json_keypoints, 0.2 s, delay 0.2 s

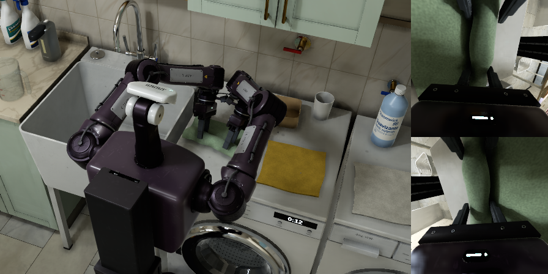R 492 -74 34, -50 16 -85, 86 -4 -52, 49. L 498 35 34, -51 -11 -85, -86 4 51, 36. Base. Camera -737 -508 1361, 65 28 -70, 41 -91 1
{"right": {"points": [552.3, -93.7, 136.0, 462.4, -72.6, 52.0, 521.4, -75.6, 16.4]}, "left": {"points": [559.6, 47.9, 136.2, 473.9, 35.8, 48.4, 522.1, 33.7, 19.6]}, "base": [0.0, 0.0, 0.000]}

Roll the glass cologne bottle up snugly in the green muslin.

{"right": {"points": [536.3, -93.2, 143.4, 455.6, -73.0, 48.8, 526.4, -76.7, 18.8]}, "left": {"points": [559.6, 48.1, 136.3, 476.3, 35.8, 47.2, 519.5, 33.9, 21.3]}, "base": [-0.1, 0.2, 0.000]}
